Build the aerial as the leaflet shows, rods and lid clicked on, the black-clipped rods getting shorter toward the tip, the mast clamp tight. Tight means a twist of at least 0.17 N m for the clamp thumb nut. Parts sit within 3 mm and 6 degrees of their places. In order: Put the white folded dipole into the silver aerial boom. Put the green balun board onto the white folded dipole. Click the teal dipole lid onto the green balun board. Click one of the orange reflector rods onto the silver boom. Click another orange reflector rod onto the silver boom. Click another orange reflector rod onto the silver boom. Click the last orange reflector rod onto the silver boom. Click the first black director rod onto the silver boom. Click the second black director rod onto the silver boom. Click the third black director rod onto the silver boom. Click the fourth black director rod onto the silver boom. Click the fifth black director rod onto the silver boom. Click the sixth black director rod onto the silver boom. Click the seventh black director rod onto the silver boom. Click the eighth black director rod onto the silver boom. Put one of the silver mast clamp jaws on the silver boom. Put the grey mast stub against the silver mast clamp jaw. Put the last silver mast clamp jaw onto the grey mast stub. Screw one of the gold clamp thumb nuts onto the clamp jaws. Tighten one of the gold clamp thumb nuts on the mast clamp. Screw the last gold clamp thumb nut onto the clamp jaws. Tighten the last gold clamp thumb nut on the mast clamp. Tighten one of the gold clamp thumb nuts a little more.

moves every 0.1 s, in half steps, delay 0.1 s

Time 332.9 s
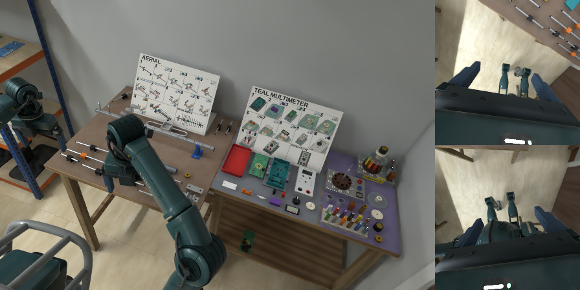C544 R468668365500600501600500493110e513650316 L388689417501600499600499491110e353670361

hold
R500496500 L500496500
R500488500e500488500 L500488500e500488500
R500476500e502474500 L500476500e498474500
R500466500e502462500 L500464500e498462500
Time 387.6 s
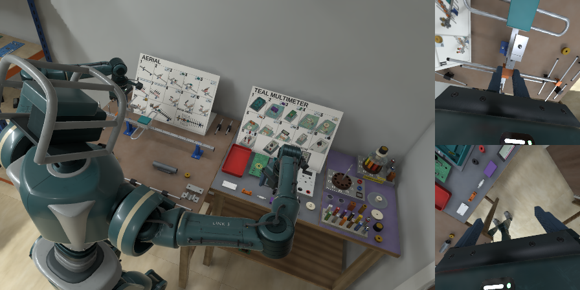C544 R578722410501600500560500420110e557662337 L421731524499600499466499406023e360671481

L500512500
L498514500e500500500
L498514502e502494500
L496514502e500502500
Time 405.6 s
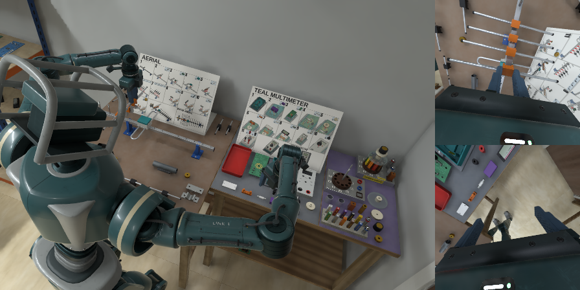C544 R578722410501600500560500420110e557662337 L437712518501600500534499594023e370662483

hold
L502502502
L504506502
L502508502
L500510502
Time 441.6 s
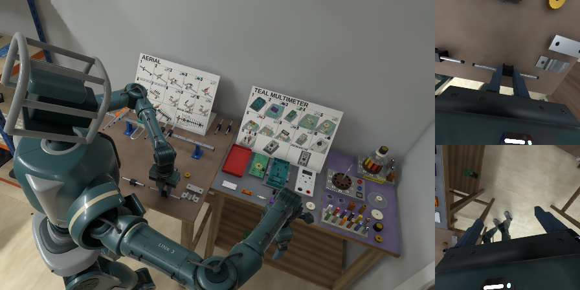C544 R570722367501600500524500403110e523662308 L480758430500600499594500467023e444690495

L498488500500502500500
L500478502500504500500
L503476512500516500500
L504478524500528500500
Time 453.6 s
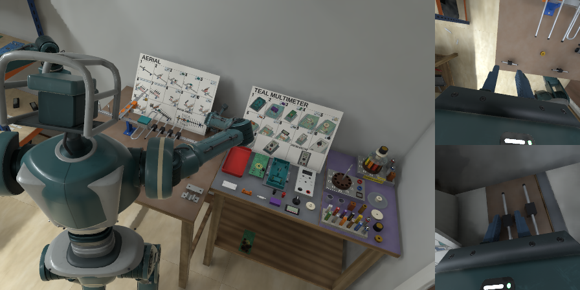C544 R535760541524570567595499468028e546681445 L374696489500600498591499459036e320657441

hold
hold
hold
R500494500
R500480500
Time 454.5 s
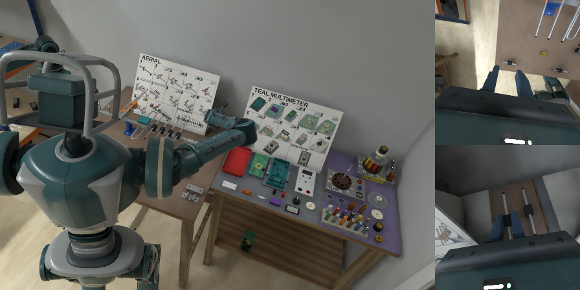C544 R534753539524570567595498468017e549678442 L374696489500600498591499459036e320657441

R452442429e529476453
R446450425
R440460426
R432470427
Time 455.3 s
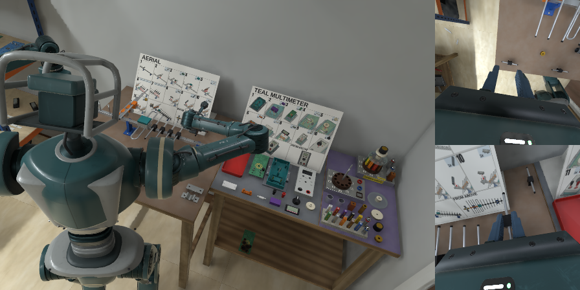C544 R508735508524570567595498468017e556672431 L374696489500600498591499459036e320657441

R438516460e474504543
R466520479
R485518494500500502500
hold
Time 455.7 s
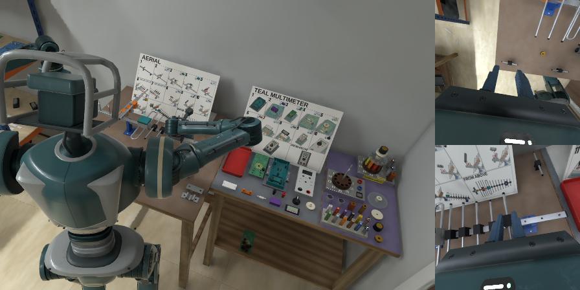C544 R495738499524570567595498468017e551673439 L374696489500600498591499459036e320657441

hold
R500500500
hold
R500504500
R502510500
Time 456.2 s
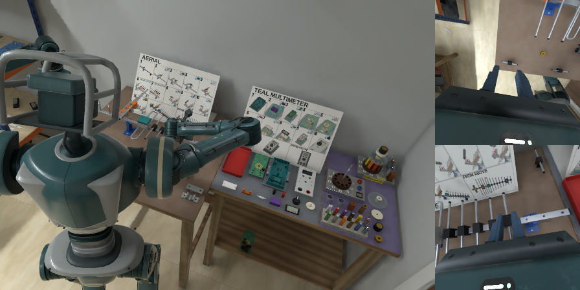C544 R495739499524570567595499468017e550673439 L374696489500600498591499459036e320657441

R502514500
R500512500
R500510500
R500510500
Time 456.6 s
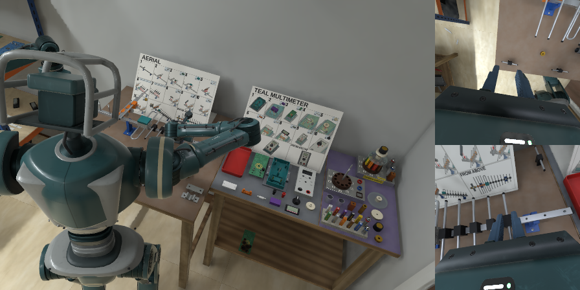C544 R495742499524570567595499468017e550674439 L374696489500600498591499459036e320657441

R500512498
R500514498500500500500
R500514498
R500514498
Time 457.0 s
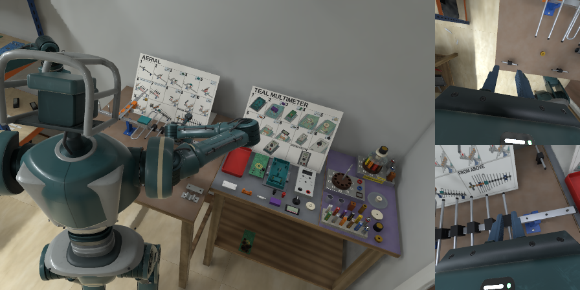C544 R495744500524569568595499467017e550676440 L374696489500600498591499459036e320657441

R500514498
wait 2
R500508498
R500502498498500500514
R500502498498500500509
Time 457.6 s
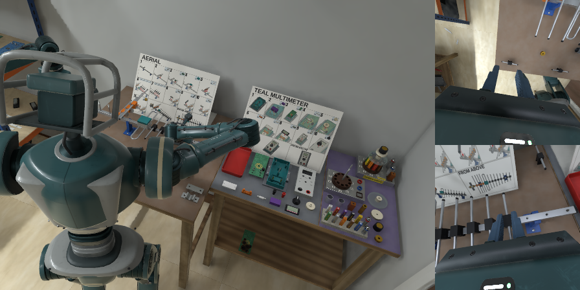C544 R495744500524569568595499467017e550676440 L374696489500600498591499459036e320657441

R500498500
hold
R500496500
R502486500
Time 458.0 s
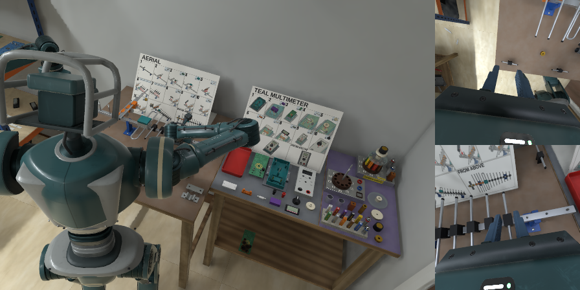C544 R495744499524570568595499468026e550676440 L374696489500600498591499459036e320657441

R504476504
R513474513496500500500
R529476525492500503516
R555482541490500503500e519482468
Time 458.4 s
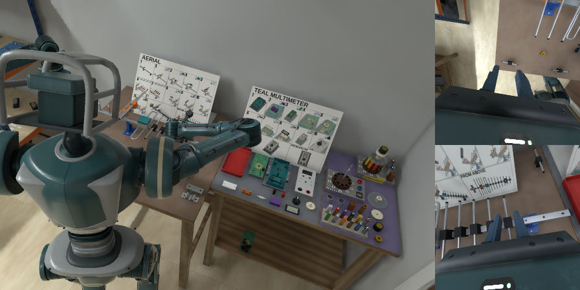C544 R496740500524571567595498468026e551674438 L374696489500600498591499459036e320657441

R572488551488500505529e519484466
R580494556486500505500
R580500556486500505523
R582506556485500506500
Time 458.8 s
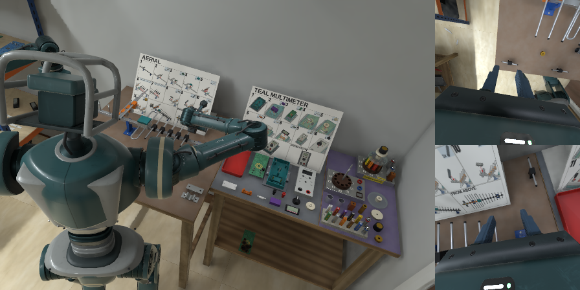C544 R511737511522577560595499468059e555671431 L374696489500600498591499459036e320657441

R580512554483498506500
R576524552481498506500
R572534555481500506500
R567542559479500506500e464506558
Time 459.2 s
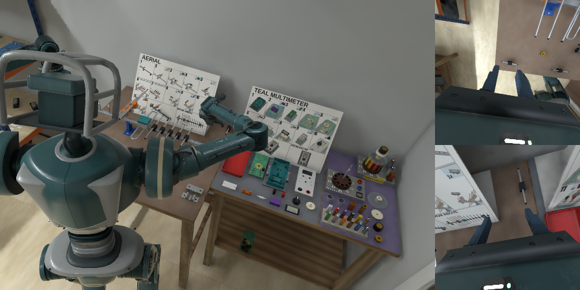C544 R528740522517585549595499468073e555671432 L374696489500600498591499459036e320657441

R557544562477500506500e449510572
R542538558477500506500
R530534551477500506500
R515528533483498506500
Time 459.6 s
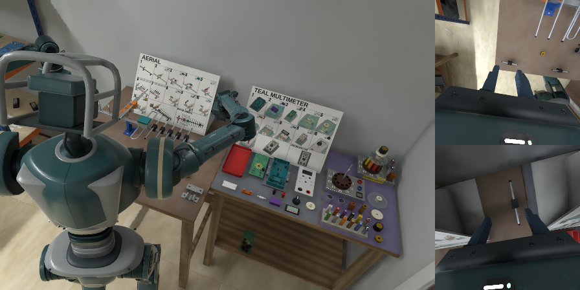C544 R541748536512593534595499468073e545674446 L374696489500600498591499459036e320657441

R504524516490498503500
R500514504496500500500
R500506500
hold
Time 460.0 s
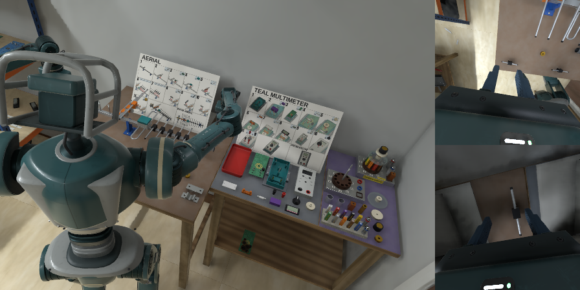C544 R542753540509596526595499469073e536680455 L374696489500600498591499459036e320657441

hold
R500510500
R500522502
R498530504
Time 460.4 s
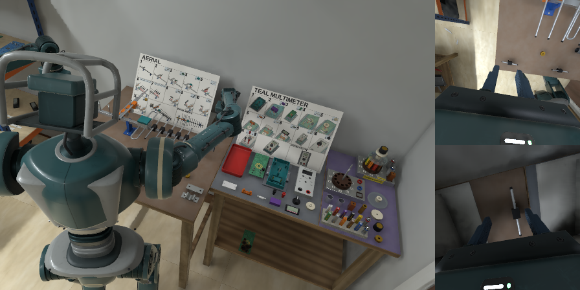C544 R542754540509596526595499469073e535680455 L374696489500600498591499459036e320657441

R498528504
R500522502
R500516502
hold
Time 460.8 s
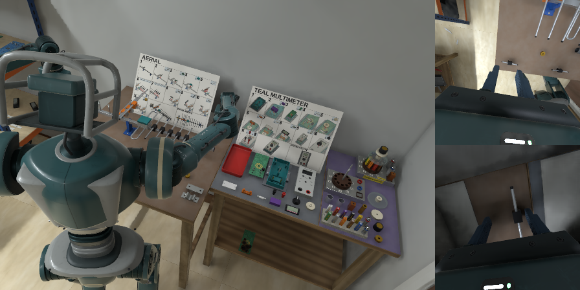C544 R542760541509596525595499469073e533684456 L374696489500600498591499459036e320657441

hold
hold
R500500498500500500460
R500500498500500500460
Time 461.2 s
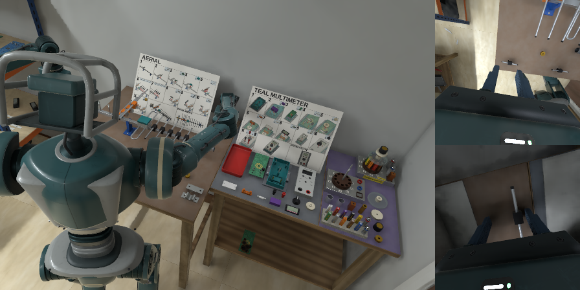C544 R542761541509596526595499469073e532685457 L374696489500600498591499459036e320657441

R500500500500500500460
R500500500500500500460
R500500500500500500460
R500500500500500500466
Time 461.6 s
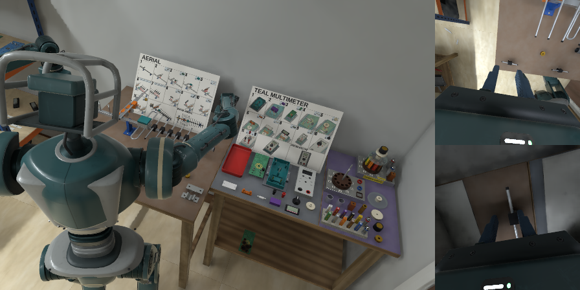C544 R542761541509596526595499469038e533685456 L374696489500600498591499459036e320657441

hold
hold
hold
hold
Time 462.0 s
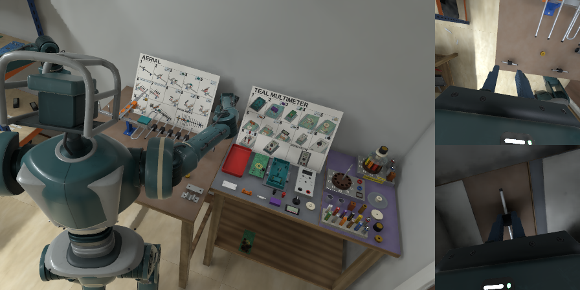C544 R542761541509596526595499469017e533685456 L374696489500600498591499459036e320657441

R500494500
R500482498
R496470482
R488464459e552456460
R477458436e564448443 Le500498500
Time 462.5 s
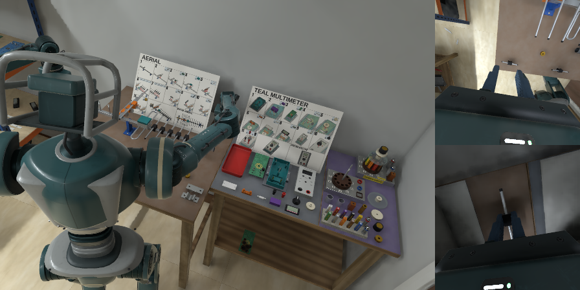C544 R542757540509596526595499469017e536682455 L374696489500600498591499459036e320657441

R461454420e564452435
R451454417e554462436
R445454417498502500500
R439460422
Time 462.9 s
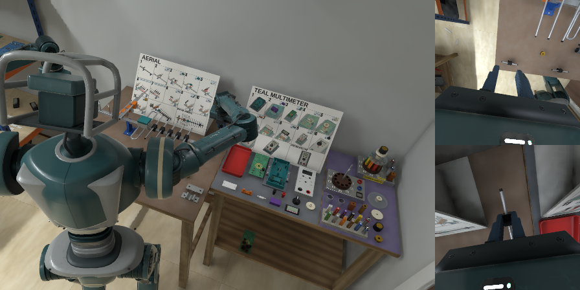C544 R534748524509596526595499469017e549671441 L374696489500600498591499459036e320657441

R432464427
R426468431
R423472434
R425482436
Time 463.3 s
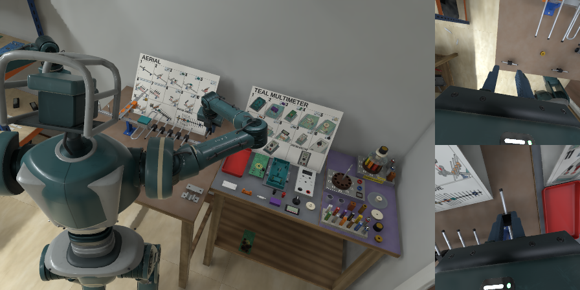C544 R520740508510596526595499468017e555669432 L374696489500600498591499459036e320657441

R433492441e500490498
R449504457
R474516479
R489520491
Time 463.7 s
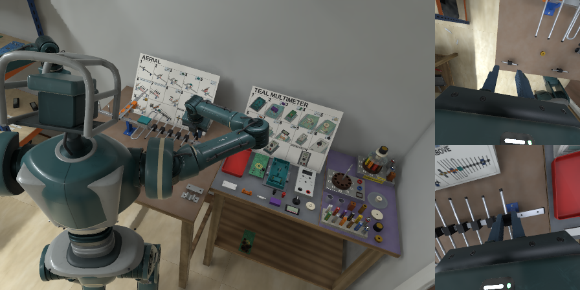C544 R506737495510596526595499468017e555667431 L374696489500600498591499459036e320657441

R498512498500502502500
R500502500
R500498500500500500500
hold
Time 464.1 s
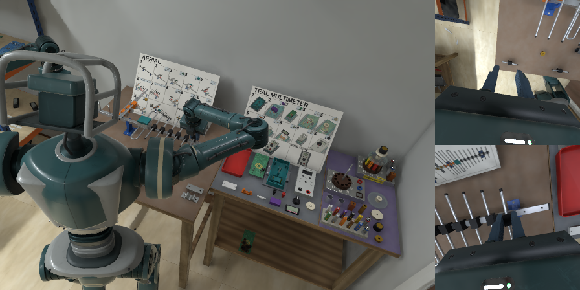C544 R504740494509596525595500467017e555668431 L374696489500600498591499459036e320657441

R500502502
R499508506502500500500
R499512506504500498500
R500512502
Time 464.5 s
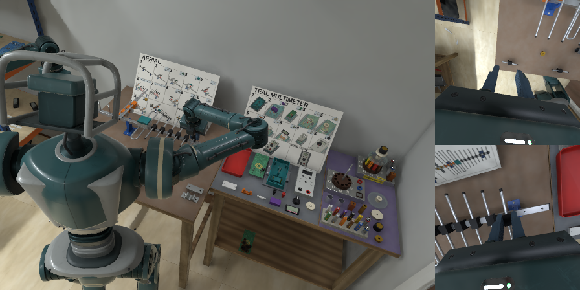C544 R504741495509596526595499468017e555668432 L374696489500600498591499459036e320657441

R500510500
R500510500
R500512500
R500512500
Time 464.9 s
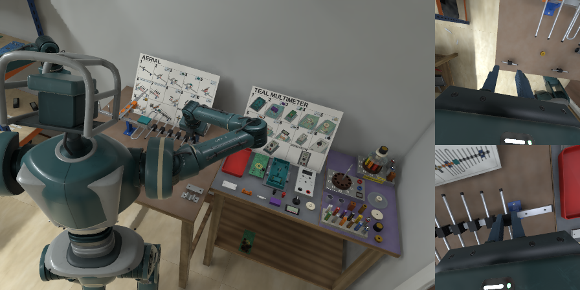C544 R504743495510596527595499468017e554669433 L374696489500600498591499459036e320657441

R500512500
R498512500
R498514500
hold
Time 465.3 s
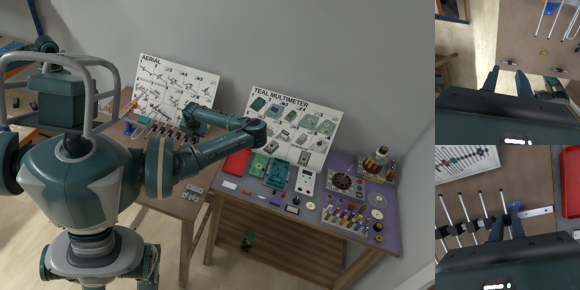C544 R504744495511596527595499468017e554669433 L374696489500600498591499459036e320657441

hold
R498506500
R498500500500500500515
R498500500500500500509
R500498500
hold
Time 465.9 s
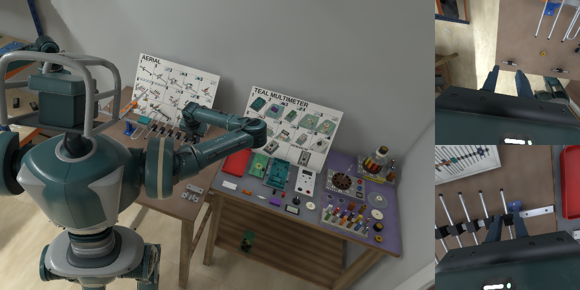C544 R504744495510596527595499468026e554669433 L374696489500600498591499459036e320657441

R500496500
R500484500
R496472496
R478470482494500503504
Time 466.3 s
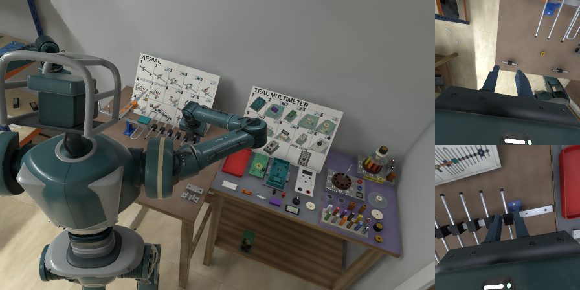C544 R504743495510596527595499468026e554669433 L374696489500600498591499459036e320657441

R456472464488500505506
R434482447486500505500e484480522
R419494434488500503503
R414506433490500503500
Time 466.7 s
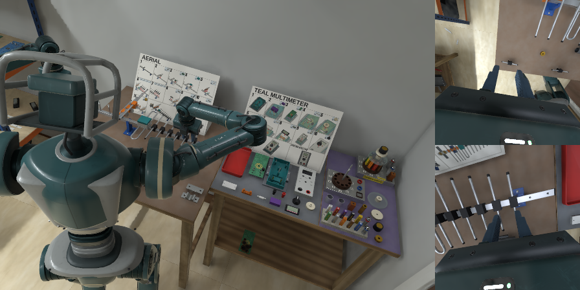C544 R495737488508598520595499468032e553666434 L374696489500600498591499459036e320657441

R414514431490500503500
R412520433490500503500
R410524431490500503500e444498562
R414528431492500505500e436502561
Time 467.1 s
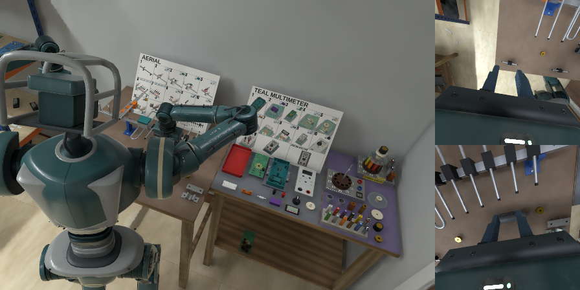C544 R476739473506599514595499468035e545665445 L374696489500600498591499459036e320657441

R416532430492500505504e430510562
R420534430492500505500
R422534428492500503500
R428530429492500503497
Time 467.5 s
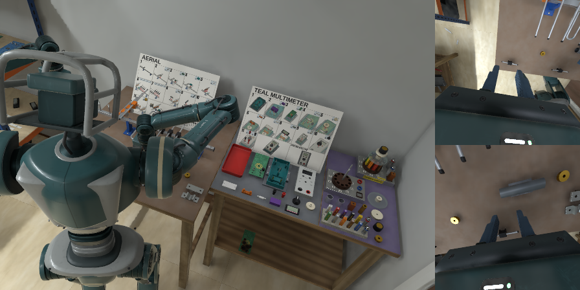C544 R458746458504600508595499468039e529667459 L374696489500600498591499459036e320656441

R439524434492500505500
R461524452492500505500
R481522474494500503500
R493512491
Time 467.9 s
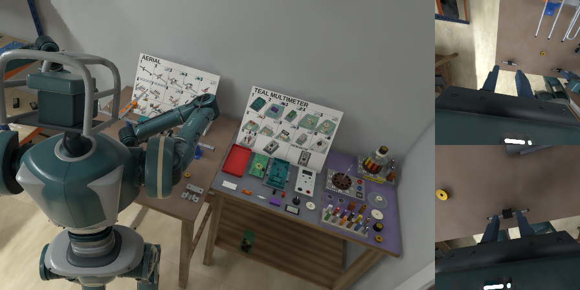C544 R445752444502600502595499468036e514674467 L374696489500600498591499459036e320656441

hold
hold
R502512500e500498502
R502524500e496510500
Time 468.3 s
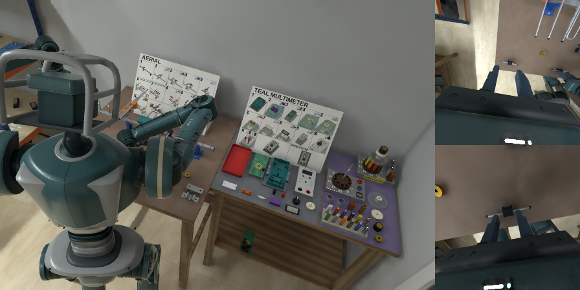C544 R444753443501600501595499468036e513676467 L374696489500600498591499459036e320656441

R500524500e498512502
R500518500e496512500
R500512502500498500500
hold
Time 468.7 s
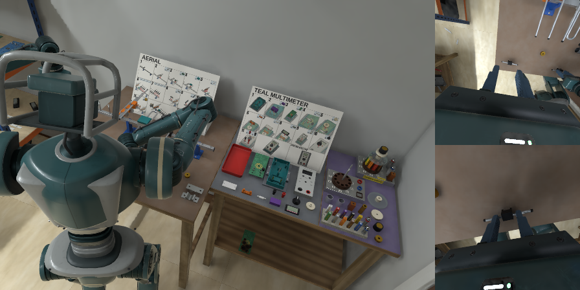C544 R444758443501600501595499468036e512678468 L374697489500600498591499459036e320657441

hold
R500504502500500500476
hold
hold
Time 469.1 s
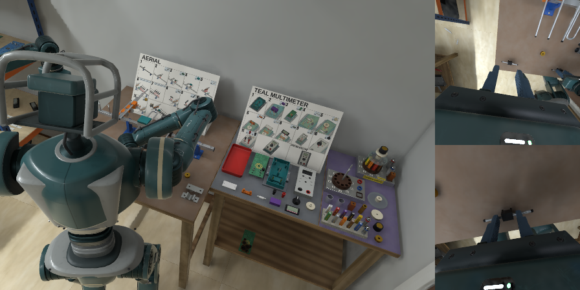C544 R444758443501600501595500468031e512678468 L374696489500600498591499459036e320657441

hold
R500504500
hold
R500498500
R500486500500502500500
R507476505500510500500
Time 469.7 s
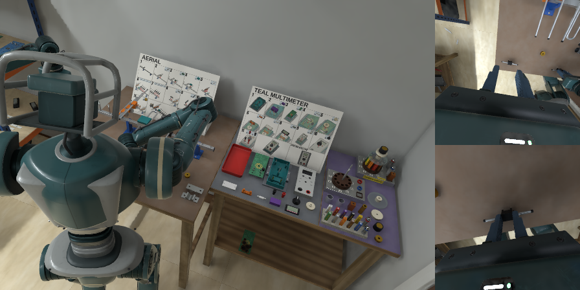C544 R444758443501600501595499468023e512678468 L374696489500600498591499459036e320657441

R515476510500522500500
R528478521500530500500
R542474532500534500500
R550468539500538500500
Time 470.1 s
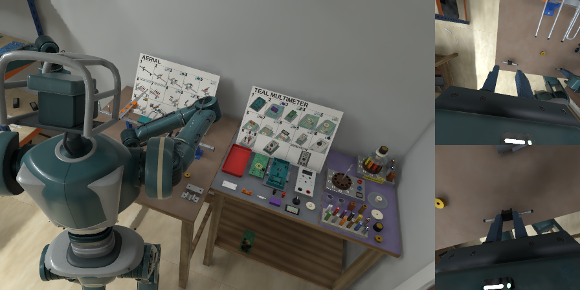C544 R448753446501600501589500455023e518675465 L374696489500600498591499459036e320657441

R557464542500538500500
R563464546500538500500e573472448
R567466547500536498500e567474447
R569466547500536498500e564482443
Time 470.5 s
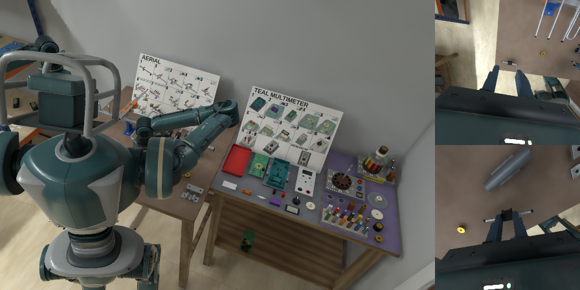C544 R460746455501600501573500431023e534670456 L374696489500600498591499459036e320657441

R571466545500538500500e558488440
R573468545500538500500
R573470547500536498500
R571472549500536498500
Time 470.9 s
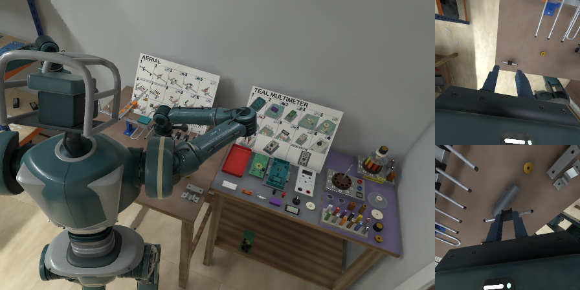C544 R476738466501600500551500414023e548667442 L374696489500600498591499459036e320657441

R570474549500536500500
R571478549500538500500
R571484545500538498500
R567486545502538498500
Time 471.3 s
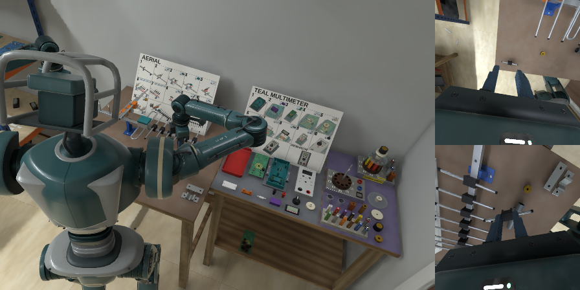C544 R492733477501600499525499403023e554668433 L374696489500600498591499459036e320657441

R563490548502536500500
R561498546500536500500
R557506540500538498500e502496496
R546514533502536498500
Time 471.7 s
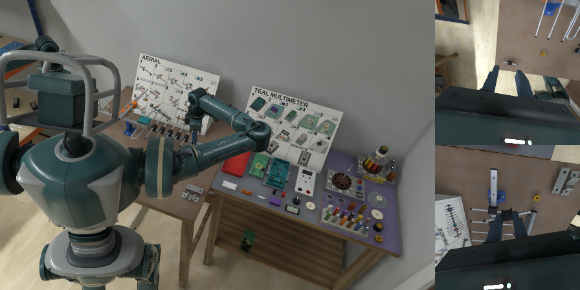C544 R507731487501600499497499400023e556669429 L374696489500600498591499459036e320657441

R533520525502536500500
R520526516500530500500
R509528507500518500500
R502522502
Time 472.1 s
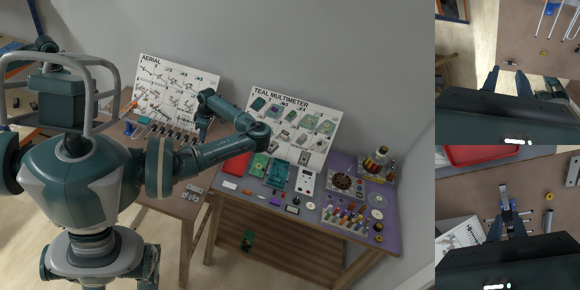C544 R515735493501600499471499404023e556669429 L374696489500600498591499459036e320657441

R500510500500502500500
R500502500
hold
hold
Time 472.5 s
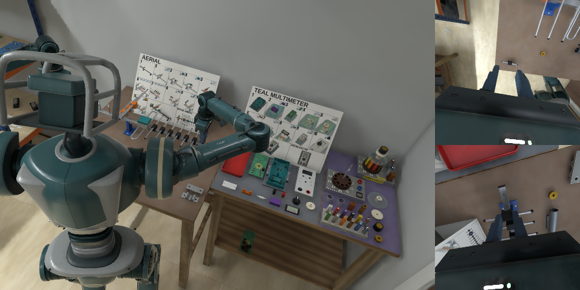C544 R515738493501600499468499405023e556670429 L374696489500600498591499459036e320657441

R498504500500500498500
R498506500
R498508500
R500510500
R500510500
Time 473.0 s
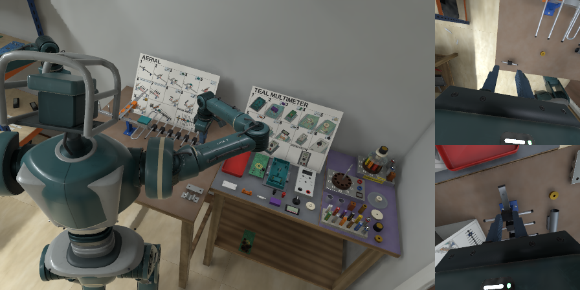C544 R515739493502600499468500405023e556670430 L374696489500600498591499459036e320657441

R500510500
R500512500
R500514500
R500512500
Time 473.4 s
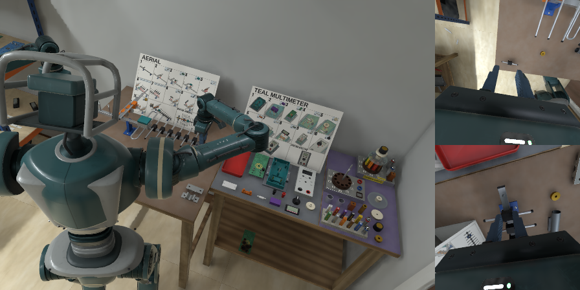C544 R515741493502600499468500405023e556671430 L374696489500600498591499459036e320657441

R500512500
hold
hold
R500506500
R500500500500500500514
